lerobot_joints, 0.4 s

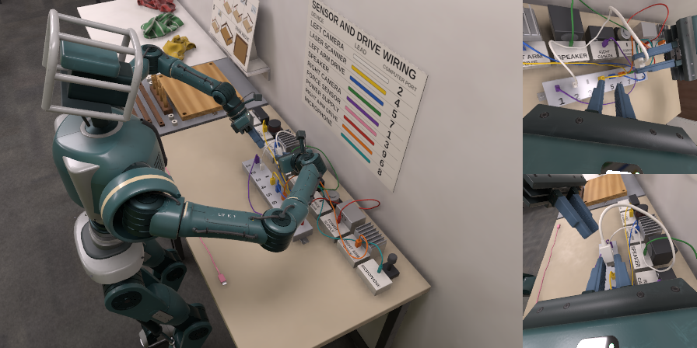R joints 74 28 -85 72 134 -50 -73, 545 9 186, -2 86 -50, 100 2 -1, 16. L joints 87 49 -97 108 80 -41 42, 512 96 194, 37 -53 -76, -42 -83 37, 19. Torso joints 438. Base. Camera -12 -936 1167, 33 64 -70, 89 -46 0
{"right_j1.pos": 73.5, "right_j2.pos": 28.5, "right_j3.pos": -85.4, "right_j4.pos": 71.5, "right_j5.pos": 134.0, "right_j6.pos": -50.5, "right_j7.pos": -72.6, "right_grip.pos": 15, "left_j1.pos": 86.9, "left_j2.pos": 49.4, "left_j3.pos": -97.4, "left_j4.pos": 108.3, "left_j5.pos": 80.5, "left_j6.pos": -41.2, "left_j7.pos": 41.8, "left_grip.pos": 17, "t1.pos": 438.2, "forward.pos": 0.0, "left.pos": 0.0, "turn_left.pos": 0.0}

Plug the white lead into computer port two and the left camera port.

{"right_j1.pos": 74.3, "right_j2.pos": 24.6, "right_j3.pos": -86.8, "right_j4.pos": 70.2, "right_j5.pos": 133.5, "right_j6.pos": -47.6, "right_j7.pos": -70.6, "right_grip.pos": 0, "left_j1.pos": 86.0, "left_j2.pos": 45.5, "left_j3.pos": -92.5, "left_j4.pos": 115.7, "left_j5.pos": 62.1, "left_j6.pos": -51.7, "left_j7.pos": 85.7, "left_grip.pos": 17, "t1.pos": 438.1, "forward.pos": 0.0, "left.pos": 0.0, "turn_left.pos": 0.0}
